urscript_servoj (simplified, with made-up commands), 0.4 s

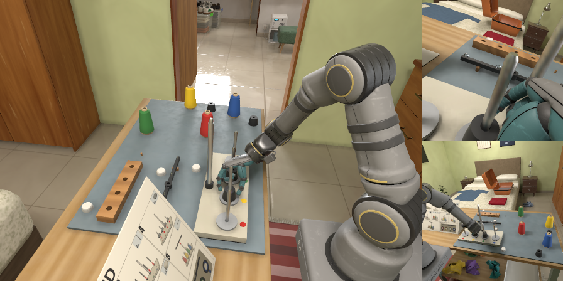R joints 43 26 -15 124 75 53 -98, 359 -196 71, 8 47 -88, 99 -17 0, 27, tips 13 12 105, 13 66 105, 5 37 58. Torso joints 530. Base. Camera 362 376 662, 8 -80 -59, -99 -11 3
servoj([0.7468, 0.4491, -0.2683, 2.1682, 1.3142, 0.9280, -1.7038])
rq_move(169)
set_thumb([0.013, 0.012, 0.105])
set_index([0.013, 0.066, 0.105])
set_middle([0.005, 0.037, 0.058])
set_torso([0.530])
set_base([0.000, 0.000, 0.0000])

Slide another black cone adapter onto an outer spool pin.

servoj([0.7126, 0.2780, -0.3060, 2.1751, 1.1674, 0.9647, -1.5106])
rq_move(158)
set_thumb([0.013, 0.009, 0.105])
set_index([0.013, 0.069, 0.105])
set_middle([0.005, 0.037, 0.062])
